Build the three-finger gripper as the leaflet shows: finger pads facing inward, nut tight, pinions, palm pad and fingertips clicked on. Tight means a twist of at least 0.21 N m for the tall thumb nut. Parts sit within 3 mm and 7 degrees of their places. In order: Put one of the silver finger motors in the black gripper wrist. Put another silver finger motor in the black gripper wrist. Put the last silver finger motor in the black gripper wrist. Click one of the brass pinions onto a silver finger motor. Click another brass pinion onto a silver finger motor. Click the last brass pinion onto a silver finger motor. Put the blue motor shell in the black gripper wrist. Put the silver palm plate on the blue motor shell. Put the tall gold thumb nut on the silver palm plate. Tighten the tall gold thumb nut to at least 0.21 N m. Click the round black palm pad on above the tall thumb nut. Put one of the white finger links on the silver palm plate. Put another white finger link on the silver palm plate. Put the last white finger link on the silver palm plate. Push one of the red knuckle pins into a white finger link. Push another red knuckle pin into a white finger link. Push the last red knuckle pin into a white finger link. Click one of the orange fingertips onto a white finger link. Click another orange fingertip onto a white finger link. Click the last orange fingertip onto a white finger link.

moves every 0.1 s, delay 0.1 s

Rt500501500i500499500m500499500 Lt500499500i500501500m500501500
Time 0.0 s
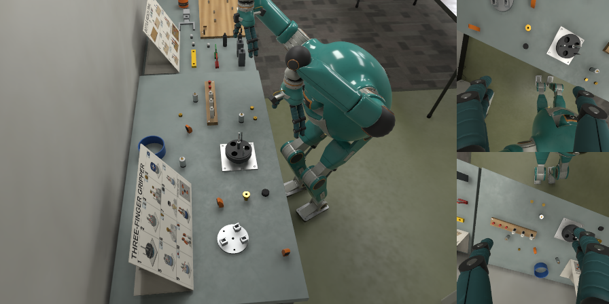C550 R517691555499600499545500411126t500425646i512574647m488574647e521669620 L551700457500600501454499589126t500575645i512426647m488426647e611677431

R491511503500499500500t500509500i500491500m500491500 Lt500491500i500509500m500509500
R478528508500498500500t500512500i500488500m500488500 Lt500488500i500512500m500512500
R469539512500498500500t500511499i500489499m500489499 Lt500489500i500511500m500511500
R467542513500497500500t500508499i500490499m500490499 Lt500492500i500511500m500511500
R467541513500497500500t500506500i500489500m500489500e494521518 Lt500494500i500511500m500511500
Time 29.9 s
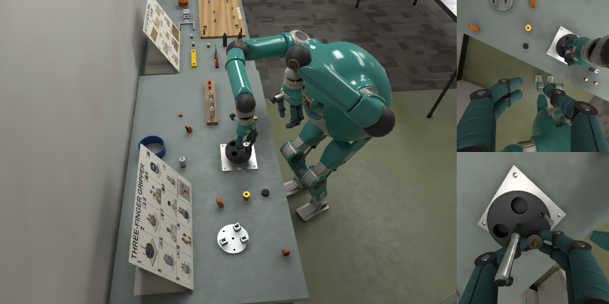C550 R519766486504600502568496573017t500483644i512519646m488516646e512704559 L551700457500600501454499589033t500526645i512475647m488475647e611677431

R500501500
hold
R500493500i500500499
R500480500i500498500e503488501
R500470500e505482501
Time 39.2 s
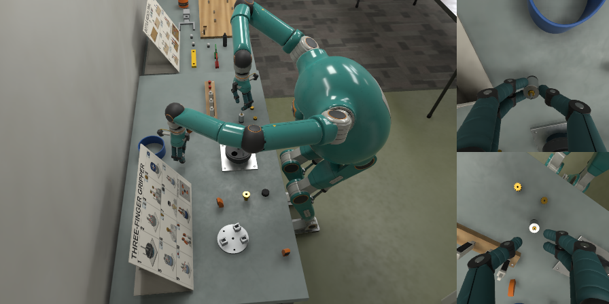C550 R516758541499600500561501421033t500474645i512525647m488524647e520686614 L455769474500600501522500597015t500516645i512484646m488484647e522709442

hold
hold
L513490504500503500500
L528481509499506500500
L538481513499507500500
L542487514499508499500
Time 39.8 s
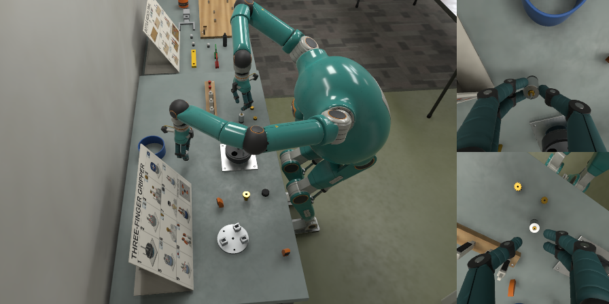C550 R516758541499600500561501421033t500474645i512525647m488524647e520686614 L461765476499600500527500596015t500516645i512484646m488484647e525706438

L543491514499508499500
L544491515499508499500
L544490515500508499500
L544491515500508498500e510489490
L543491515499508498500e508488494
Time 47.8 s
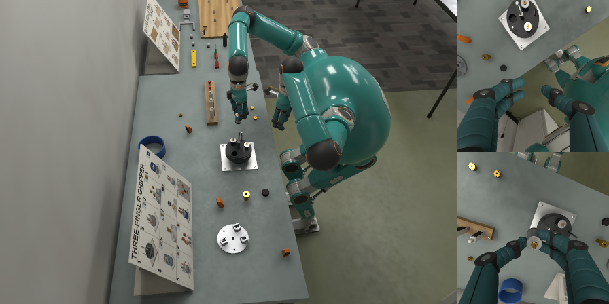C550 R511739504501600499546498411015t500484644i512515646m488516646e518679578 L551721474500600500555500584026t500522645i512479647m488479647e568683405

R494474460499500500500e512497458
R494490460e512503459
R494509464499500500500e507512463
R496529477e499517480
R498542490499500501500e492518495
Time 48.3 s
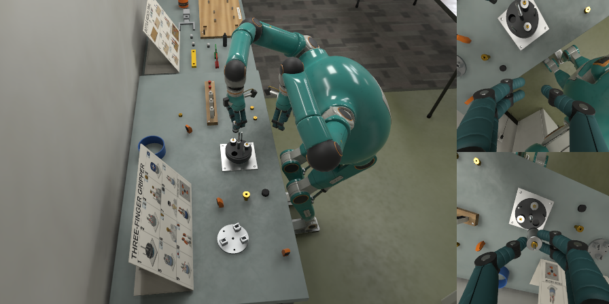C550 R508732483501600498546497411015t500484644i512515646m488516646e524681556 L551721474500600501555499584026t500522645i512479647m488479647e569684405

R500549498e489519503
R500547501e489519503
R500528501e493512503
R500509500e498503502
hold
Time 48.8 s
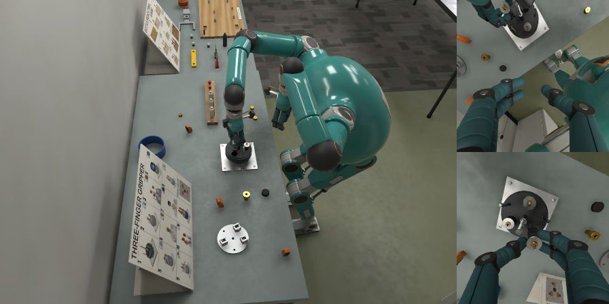C550 R507753480501600497546497411015t500484644i512515646m488516646e519690555 L551721474500600501555499584026t500522645i512479647m488479647e569684405

hold
R500507500
R501514500
R501515501
R501512501
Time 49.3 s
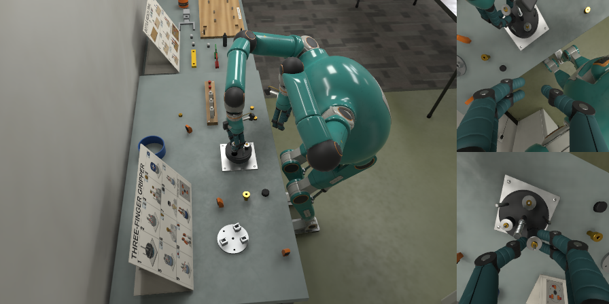C550 R507756480500600497546497411015t500484644i512515646m488516646e519691555 L551721474500600501555499584026t500522645i512479647m488479647e569684404

R500509500
R500507500
R500504500
hold
hold
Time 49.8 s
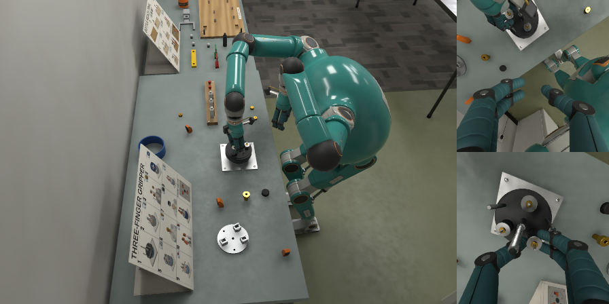C550 R507762480500600497546497411015t500484644i512515646m488516646e518694555 L551721474500600501555499584026t500522645i512479647m488479647e569684404

hold
R500505500
R500511500
R500511500
R500507500e501499499
Re501498500
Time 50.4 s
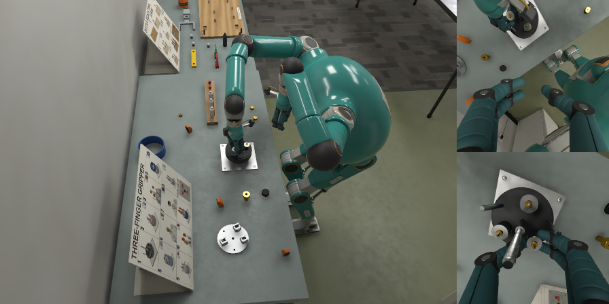C550 R507765480500600497546497411015t500484644i512515646m488516646e517696555 L551721474500600501555499584026t500522645i512479647m488479647e569684404

hold
R500500500
hold
Rt500513495i500489496m500488496
Rt500504499i500496499m500496499
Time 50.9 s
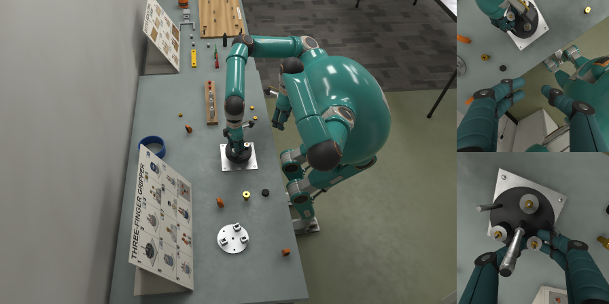C550 R507766480500600497546497411015t500484644i512515646m488516646e517695555 L551721474500600501555499584026t500522645i512479647m488479647e569684404

Rt500499500i500501500m500501500
Rt500498500i500502500m500502500
Rt500497500i500503500m500503500
Ri500503500m500503500
hold
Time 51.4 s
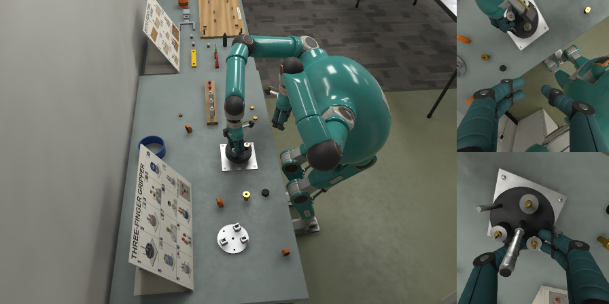C550 R507766480500600497546497411020t500481645i512517647m488518647e517695555 L551721474500600501555499584026t500522645i512479647m488479647e569684404

Ri500503500
Rt500499500m500501500
Rt500498500m500501500
Ri500501500
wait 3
R500498500 L500502503
R500486500 L496512519
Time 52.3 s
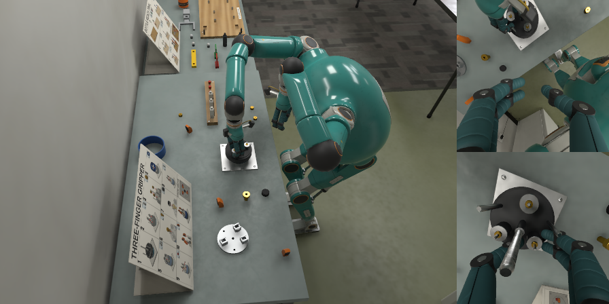C550 R507766480500600497546497411027t500477645i512521647m488521647e517695555 L551721474500600501555499584026t500522645i512479647m488479647e569684404

R500473500i500499500m500499500 L492522536
R499468501t500503499i500497499m500497499 L490526544
R499466501t500499500i500499500m500499500e507483501 L490527545e461490537
R499465503t500500501e508481503 L491527544e464491540
R498465508 L491526545e465495543
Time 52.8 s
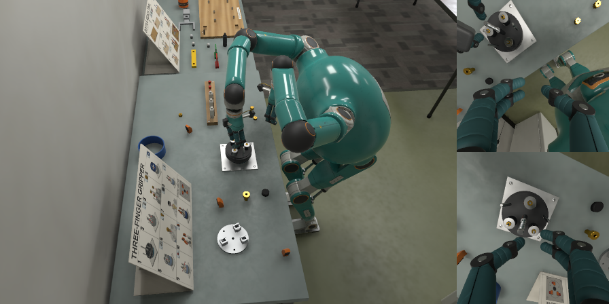C550 R507751481500600497546497411025t500478645i512520646m488520646e519689555 L547733494501600500555500584026t500522645i512479647m488479647e552679418

R494469520501499500500 L490527546e466499545
R490476532 L490527545
R488488542500498500500 L490526545
R486499548500497500500e490497545 L490526545
R485506551501498500500e493498546 L489527545
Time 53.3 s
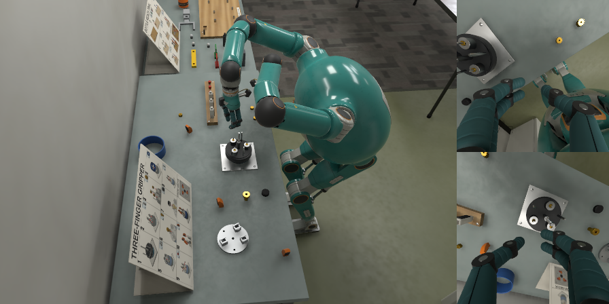C550 R503738494500600497547497412025t500478646i512520647m488520647e519682568 L542746516501600500555500584026t500522645i512479647m488479647e534679443

R486508550501498500500 L489527545
R486509551501498500500 L490527545e487511548
R485509551501498500500 L490527545
R485509550501498500500 L490526545
R485508550501498499500e505506542 L490527545
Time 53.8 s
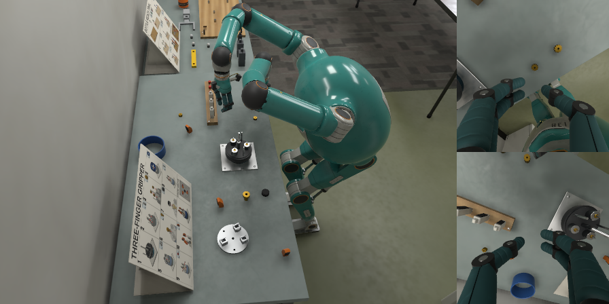C550 R495743522500600498551499414025t500478646i512520647m488520647e516683594 L536761541501600500555500584026t500522645i512479647m488479647e525686470

R485508551501498500500e508505541 L489526545
R485508551501498500500e509508540 L490524542
R485509551501498500500e510510538 L494515526
R485509550501498500500e512510536
R486509549500498500500e514509534 L500500500
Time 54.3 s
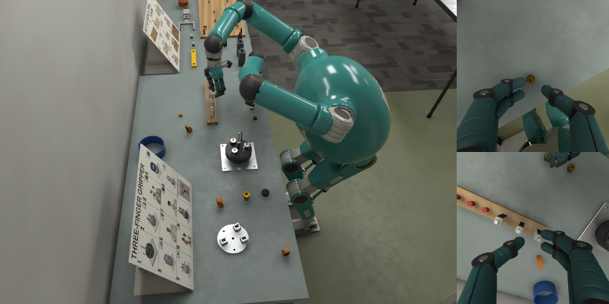C550 R486748553500600499555499416025t500478646i512520647m488520647e520688617 L531774563501600500555500584026t500522645i512479647m488479647e523696491

R487508546500498500500e513508528
R491505530501498500500
hold
hold
hold
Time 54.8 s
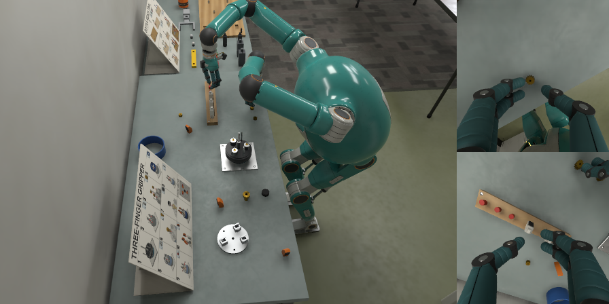C550 R482751568500600500557500418025t500478646i512520647m488520647e525691629 L531774563500600501555499584026t500522645i512479647m488479647e523696491

L498510500
L497519500
R500500500 L498522499
L499518499
L500511500
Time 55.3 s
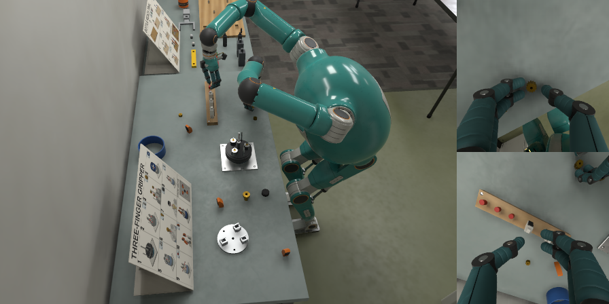C550 R482751568500600500557500418025t500478646i512520647m488520647e525691628 L530781562501600500555499584026t500522645i512479647m488479647e522700492

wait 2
Lm500499500
Lt500497500i500504500m500504500
L500501500t500496500
L500499500
Lt500496500i500504500m500504500
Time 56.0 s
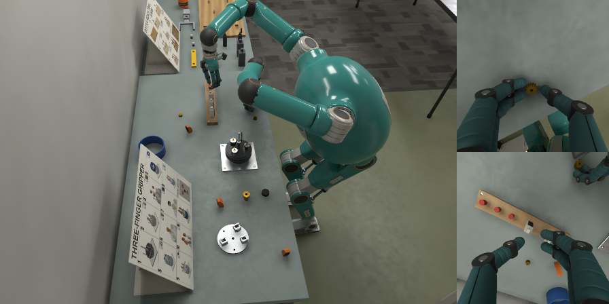C550 R482751568500600500557500418025t500478646i512520647m488520647e525691628 L530782562500600500554500584020t500519645i512483646m488483646e522701492

L500499500t500496500i500504500m500504500
L500499500t500496500i500504500m500504500
Lt500496500i500504500m500505500
Lt500501500i500505500m500505500
Lt500499500i500501500m500501500
Lt500490496i500506497m500506497
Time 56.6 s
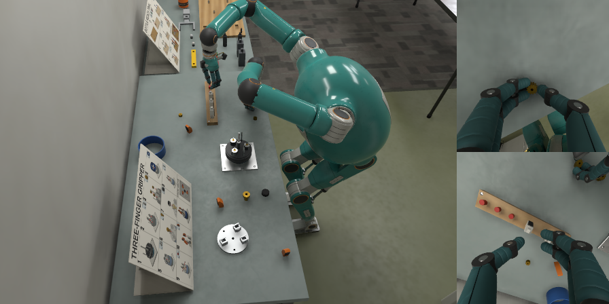C550 R482751568500600500557500418025t500478646i512520647m488520647e525691628 L530782562500600500555499584011t500515646i512488647m488488647e522701492

L500499500t500481491i500511494m500512494
L500496500t500476488i500517492m500517492
L500491500t500481491i500515494m500514494
L500485500t500487494i500511495m500511495
L500482500
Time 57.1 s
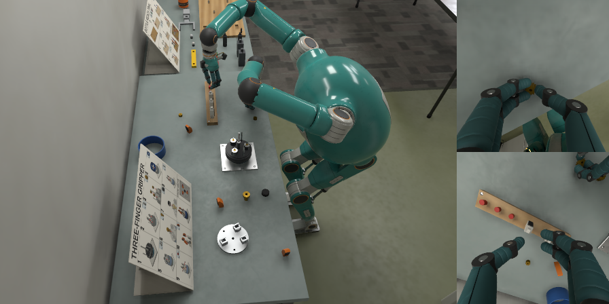C550 R482751568500600500557500418025t500478646i512520647m488520647e525691628 L530780562500600500555499584005t500511644i512489646m488489646e522700491

L500488500
hold
hold
hold
L495487484499500501500
L489475467e500479466
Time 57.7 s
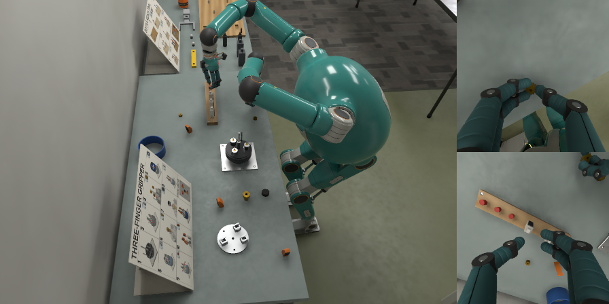C550 R482751568500600500557500418025t500478646i512520647m488520647e525691628 L530775562500600501555499584005t500512644i512489646m488489646e523697491

L485475456500500501500
L484481452499500501500t500485493i500513495m500513494
L483483451t500486494i500512495m500513495
L483483451499500501500t500484492i500514494m500514494
L484483451499500501500t500485492i500513494m500513494
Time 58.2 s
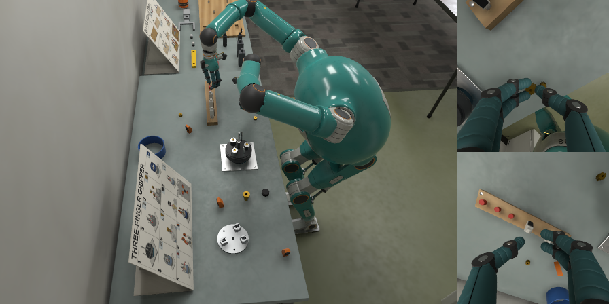C550 R482751568500600500557500418025t500478646i512520647m488520647e525691628 L523763539498600500555501584005t500512644i512489646m488489646e523689467

L484483451499500501500t500487494i500511495m500511495e513492454
L483483451499500501500t500485493i500513495m500513495
L483483451498500501500t500486494i500512495m500512495
L483484451
L484486452499500501500t500487494i500511495
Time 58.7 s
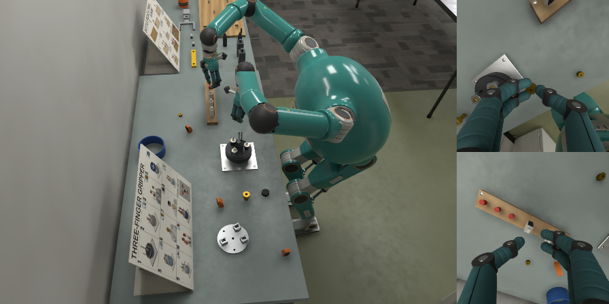C550 R482751568500600500557500418025t500478646i512520647m488520647e525691628 L514754512496600498554504584005t500512644i512489646m488489646e531686441

L486502459499500501500e517505467
L489518468499500501500e510510478
L493517482e504509488
Le501502497
hold
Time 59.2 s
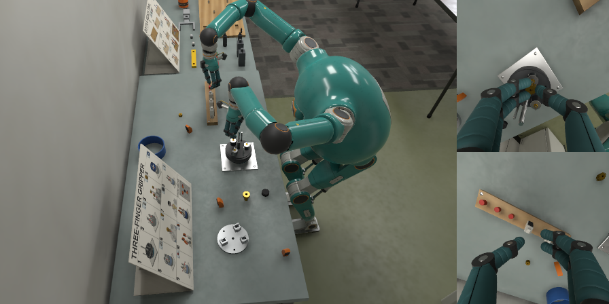C550 R482751568500600500557500418025t500478646i512520647m488520647e525691628 L507756492494600497554505584006t500512644i512489646m488489646e538690425

hold
L501505500
L502509501
L501510501
L500507501
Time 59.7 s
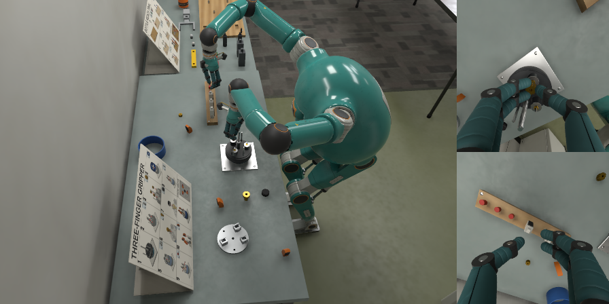C550 R482751568500600500557500418025t500478646i512520647m488520647e525691628 L508758493494600497554506584006t500512644i512489646m488489646e537691426

L500504500
hold
hold
hold
L500503500
L500506500
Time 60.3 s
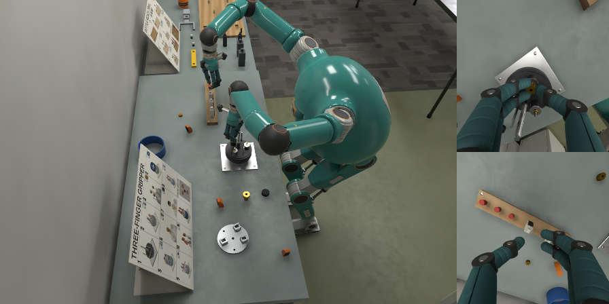C550 R482751568500600500557500418025t500478646i512520647m488520647e525691628 L508760493494600497554506584006t500512644i512489646m488489646e537692426

L500507500
L501507500t500486493i500512495
L501507500t500484492i500513494m500514494
Lt500482491i500515493m500516493
Lt500481490i500516492m500517492
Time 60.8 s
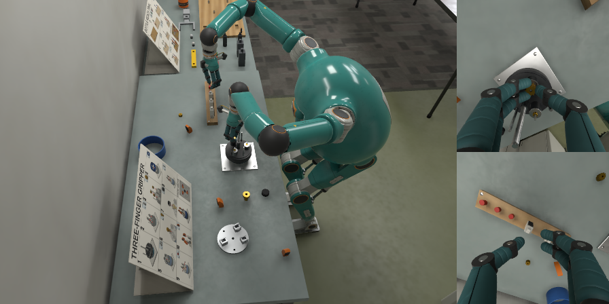C550 R482750568500600500557500418025t500478646i512520647m488520647e525691628 L507762493493600497554506584005t500511644i512490645m488489646e536692426

Li500515493
L501504499
L501500499
L501495499
L500495500
Lt500486494i500510496m500513495
Lt500488495i500509497m500511496
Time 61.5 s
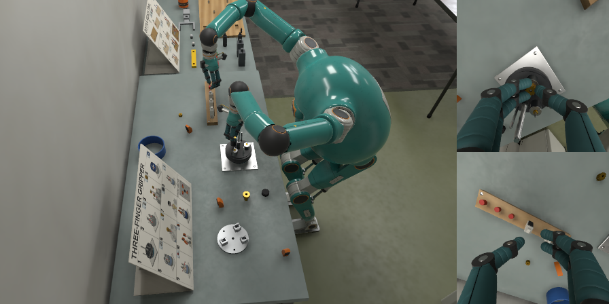C550 R482751568500600500557500418025t500478646i512520647m488520647e525691628 L508761493494600497554506584004t500511644i512490645m488489646e537692425

L500499500m500512495
Lt500487494i500510496
hold
hold
R482506492 L500502500
R465512484500499500500 L500504500t500490496i500508497m500509497
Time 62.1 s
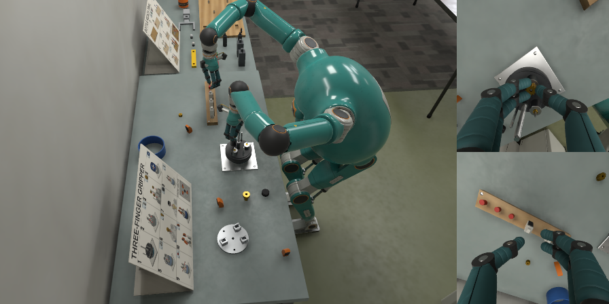C550 R482751568500600500557500418025t500478646i512520647m488520647e525691628 L508760493494600497554506584005t500512644i512490646m488489646e537692425

R459516481 Lt500497499i500503499m500503499
R459515481500499501500 Lt500501500i500499500m500499500
R459515481499498501500e481511463 Lt500502500i500498500m500498500
R459515481 Lt500503500i500497500m500497500
R459516481500499501500 L500501500i500498500m500497500
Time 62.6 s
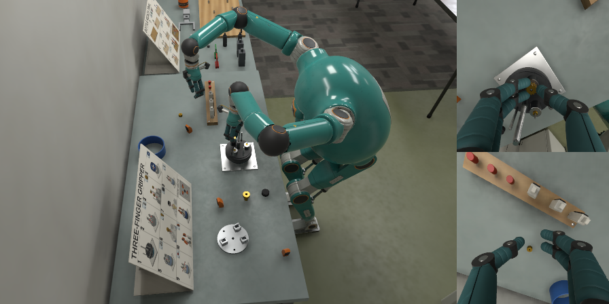C550 R464757560501600500558500419025t500478646i512520647m488520647e514697611 L508761493494600497554506584009t500514645i512488646m488488646e536692426

R461520483500499501500 Li500498500
R470529487
R480535491500499501500 L500497500t500502500i500496500m500496500
R490524496 L500485500t500504500i500495500m500495500
L499472498t500504500
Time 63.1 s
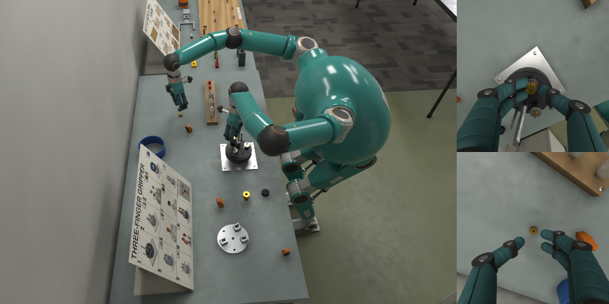C550 R444771551501600500560499420025t500478646i512520647m488520647e507710590 L508761493494600497554506584015t500517645i512484646m488484646e536692426

L498465493t500503500i500497500m500497500e511485497
L495463487e514486493
L491466476500500499500e515492488
L488470467501500498500t500501500e517497483
L486476458e519500480
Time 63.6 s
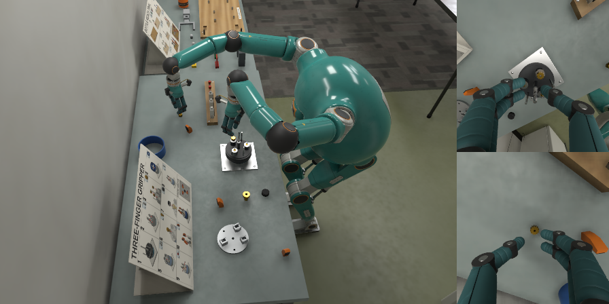C550 R443773551500600500560500420025t500478646i512520647m488520647e507711589 L506743487495600497554505584024t500521645i512480646m488480646e543686422

L484481453501500498500
R500500499 L483483451
L483484452500500498500
L483484451500500498500
L484486454
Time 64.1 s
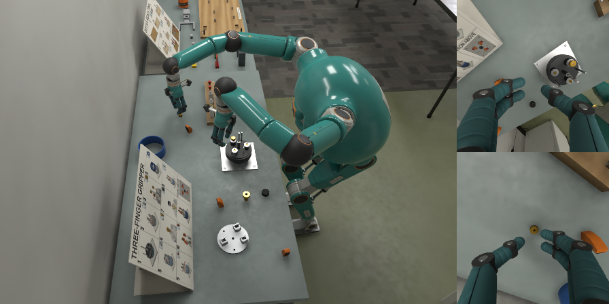C550 R443773551500600500560500420025t500478646i512520647m488520647e507711589 L497732462498600500555501584025t500522645i512480646m488479646e552688412

L490491472500500499500e505499497
hold
hold
hold
R503509502e501499506
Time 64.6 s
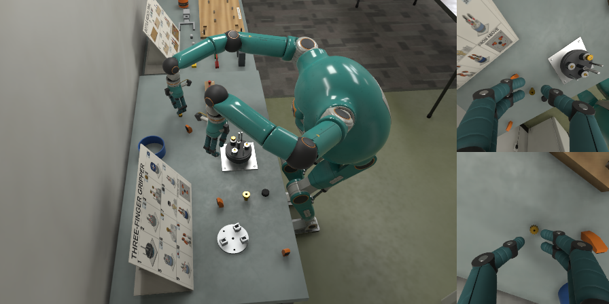C550 R443773551500600500560500420025t500478646i512520647m488520647e507711589 L493728449500600500555500584025t500522645i512480646m488479646e554689410

R506518503
R504521503
R502519501
R500511500
hold
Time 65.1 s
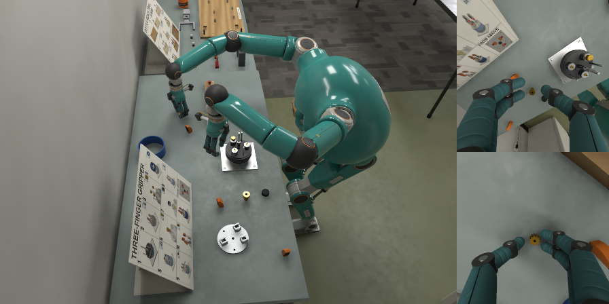C550 R445781552500600500560500420025t500478646i512520647m488520647e506714592 L493728449500600500555500584025t500522645i512480646m488479646e554689410

hold
hold
R500501500500500500500t500505500i500495500m500495500
R500500500
Rt500506500i500495500m500495500
Rt500505500i500495500m500495500
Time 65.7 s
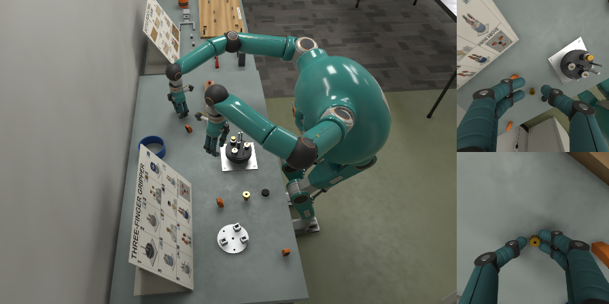C550 R445782552500600500560500420017t500482646i512517647m488517647e506714592 L493728449500600500555500584025t500522645i512480646m488479646e554689410

Rt500505500i500495500m500495500
Rt500505500i500495500m500495500
R500500500t500501500i500495500m500497500
Rt500502499i500499499m500498499
Rt500511495i500493496m500492496
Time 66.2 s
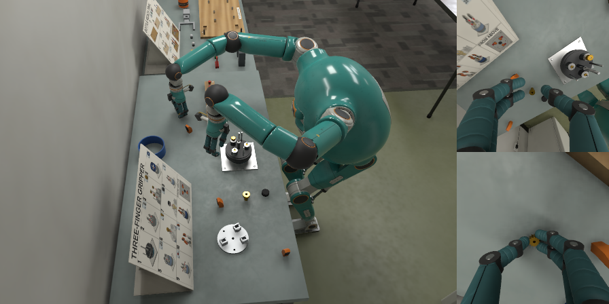C550 R445781552500600500560500420009t500486646i512511647m488513647e506714592 L493728449500600500555500584025t500522645i512480646m488479646e554689410

R500500500t500520490i500487493m500485493
R500496500t500525487i500482492m500481491
R500490500
R500484500t500522488
R500483500
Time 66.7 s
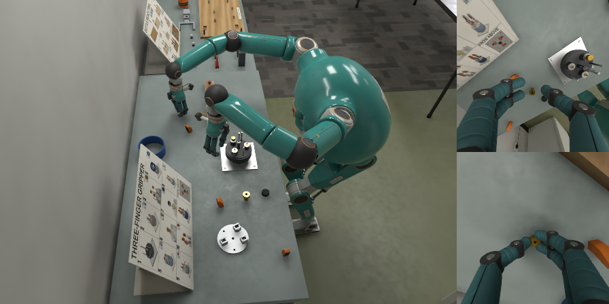C550 R445779552500600500560500420005t500489645i512510646m488512646e507713592 L493728449500600500555500584025t500522645i512480646m488479646e554689410

R500488500
hold
hold
hold
R516491486500499500500
R532482473500498499500e505479506
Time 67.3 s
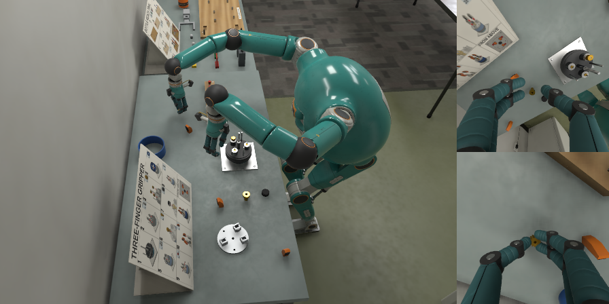C550 R445775552500600500560500420005t500489645i512510646m488512646e507711592 L493728449500600500555500584025t500522645i512480646m488479646e554689410

R539477468500497499500
R539478468499497499500
R538479468499498498500
R538479468499498498500
R539478467499497499500e505481491
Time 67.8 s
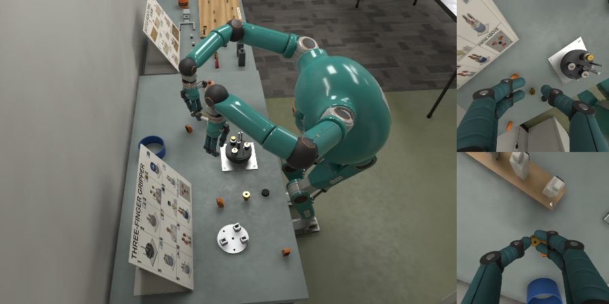C550 R462765537501600499564499423005t500489645i512510646m488512646e509701594 L493728449500600500555500584025t500522645i512480646m488479646e554689410

R539479468500497499500
R538479468500498498500
R538479468499498498500
R537478468499497498500
R538479468499497498500e507484479
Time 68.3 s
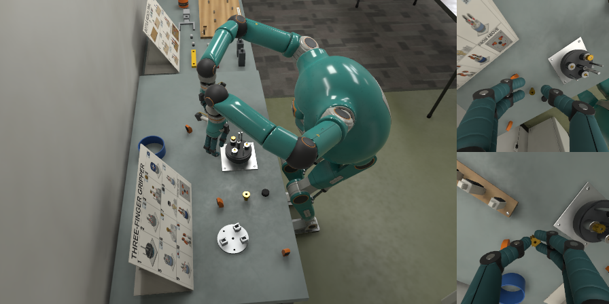C550 R485752517503600498567497426005t500489645i512510646m488512646e512692587 L493728449500600500555500584025t500522645i512480646m488479646e554689410

R538479468500497499500
R538479468500497499500
R539480467499498498500
R538485468499498498500
R535501470499497499500e508495474
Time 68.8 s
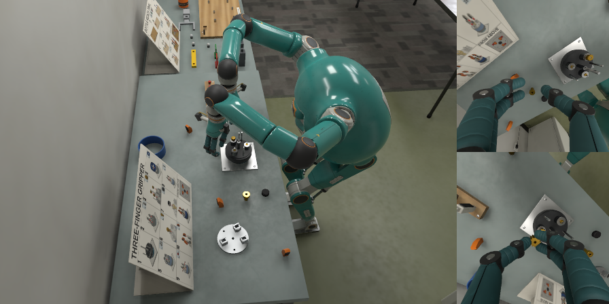C550 R506741499505600497571494430005t500489645i512510646m488512646e516685574 L493728449500600500555500584025t500522645i512480646m488479646e554688410

R531519474e505502477
R520538484500499499500e498513485
R508545494e493519493
R501531499
R500510500 L500500500
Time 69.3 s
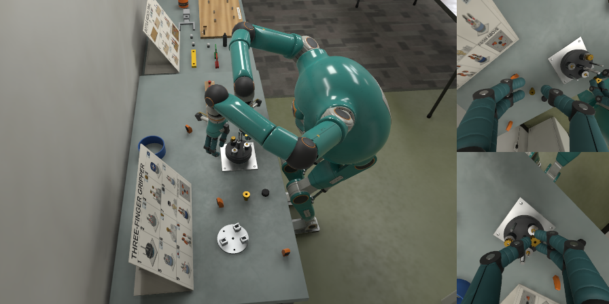C550 R519751488507600497573493432005t500489645i512510646m488512646e517688564 L493728449500600500555500584025t500522645i512480646m488479646e554689410

hold
hold
hold
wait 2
R499500501
hold
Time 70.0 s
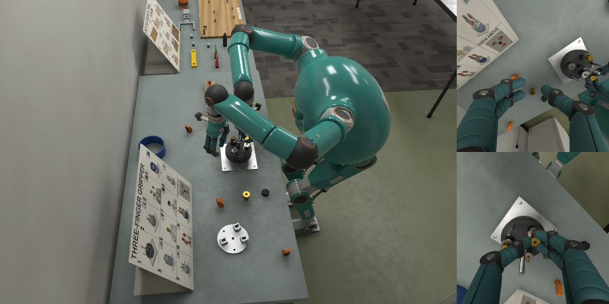C550 R519756488507600497573493432005t500489645i512510646m488512646e516689564 L493728449500600500555500584025t500522645i512480646m488479646e554689410

hold
hold
R501504499499500501500
R502508499
R502509500
R501508500
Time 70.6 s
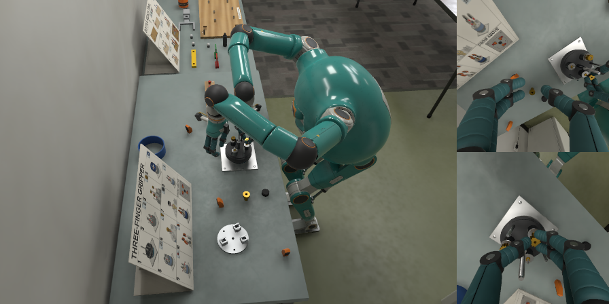C550 R519757488506600496573493432005t500489645i512510646m488512646e516690564 L493728449500600500555500584025t500522645i512480646m488479646e554689410

hold
hold
hold
R500500500500500501500
hold
